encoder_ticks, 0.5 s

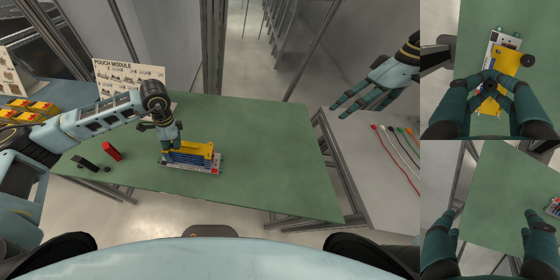R joints 90 73 -65 90 -90 115 92, 449 -440 340, 0 0 -100, -25 97 0, 112, tips 19 -66 131, 19 66 131, -19 66 131, -19 -66 131. L joints 71 44 -74 114 -101 98 74, 421 138 175, 0 -1 -100, 99 11 0, 0, tips 19 5 131, 19 -5 132, -19 -5 131, -19 6 131. Torso joints 783. Base. Head 0 54. Camera 126 -1 622, 58 0 -81, 0 -100 0
3074,2882,1307,3071,1023,3355,3097,112,19,-66,131,19,66,131,-19,66,131,-19,-66,131,2858,2550,1211,3347,899,3161,2885,0,19,5,131,19,-5,132,-19,-5,131,-19,6,131,783,0,0,2048,2049,2667

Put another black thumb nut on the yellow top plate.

3074,2881,1307,3070,1022,3355,3097,112,19,-66,131,19,66,131,-19,66,131,-19,-66,131,2837,2645,1220,3345,898,3134,2791,0,19,-6,125,19,12,122,-19,11,123,-19,-10,123,783,0,0,2048,2050,2667
